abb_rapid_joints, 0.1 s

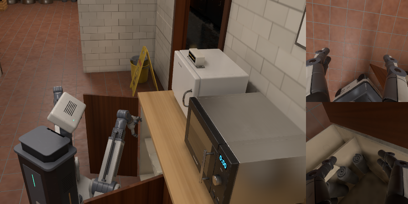R joints -19 131 41 -14 -94 -4, 532 -61 674, 63 -3 -77, 74 32 59, 100, tips 0 -59 146, 12 58 147, -12 58 147. L joints 50 115 192 0 -103 90, 439 635 576, 13 15 -98, 76 -65 0, 126, tips 0 74 145, 12 -73 147, -12 -73 146. Torso joints 51. Camera -868 -1055 1896, 73 46 -50, 55 -83 4
T_ROB_R: MoveAbsJ [-19.4,131.2,41.0,-13.6,-93.8,-4.4], vmax, fine, tool0;
T_ROB_R: g_MoveTo 99.8;
T_ROB_R: Set_thumb [0.0,-59.1,145.6];
T_ROB_R: Set_index [11.5,57.8,146.6];
T_ROB_R: Set_middle [-11.5,57.8,146.5];
T_ROB_L: MoveAbsJ [50.1,114.7,192.0,0.1,-103.0,89.7], vmax, fine, tool0;
T_ROB_L: g_MoveTo 126.1;
T_ROB_L: Set_thumb [0.0,74.5,145.3];
T_ROB_L: Set_index [11.5,-73.3,146.6];
T_ROB_L: Set_middle [-11.5,-73.2,146.3];
Set_torso [50.7];

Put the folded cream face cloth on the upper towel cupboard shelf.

T_ROB_R: MoveAbsJ [-21.8,133.0,39.3,-9.0,-100.3,-3.1], vmax, fine, tool0;
T_ROB_R: g_MoveTo 100.2;
T_ROB_R: Set_thumb [0.0,-59.3,145.5];
T_ROB_R: Set_index [11.5,58.1,146.6];
T_ROB_R: Set_middle [-11.5,58.4,146.7];
